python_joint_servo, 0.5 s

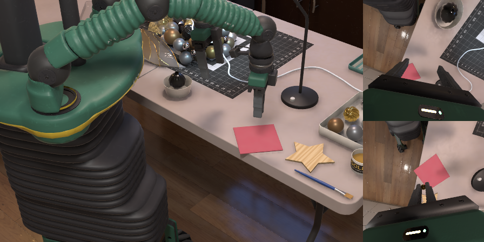R joints -22 54 11 66 -10 61 33, 558 59 878, 0 0 -100, 0 100 0, 14. L joints -7 8 -11 139 11 24 -27, 381 209 910, 17 -4 -99, 21 98 0, 90. Torso joints 606. Base. Camera 795 -1320 1882, -26 76 -60, 95 30 -4
right.servo_j([-0.377, 0.941, 0.185, 1.151, -0.177, 1.063, 0.574])
right.gripper.move(0.014)
left.servo_j([-0.114, 0.141, -0.198, 2.430, 0.194, 0.413, -0.463])
left.gripper.move(0.090)
torso.move(0.606)
base.move(0.000, 0.000, 0.000)

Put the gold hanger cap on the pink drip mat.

right.servo_j([-0.434, 1.031, 0.176, 1.095, -0.182, 1.028, 0.619])
right.gripper.move(0.000)
